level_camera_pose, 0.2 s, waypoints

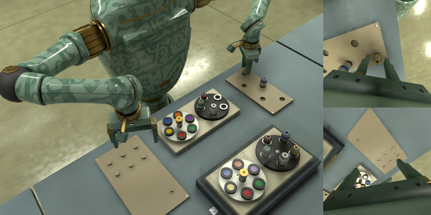R -138 722 524, 0 100 0, -99 0 -11, 108. L 290 871 985, 0 100 0, -10 0 100, 40. Camera 1764, -6 74 67, 100 8 0
R466680381500600500401500489108 L573718496500600500490500600040

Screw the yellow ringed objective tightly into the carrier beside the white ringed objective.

R466680381500600500401500490108 L572719496500600500490500600040
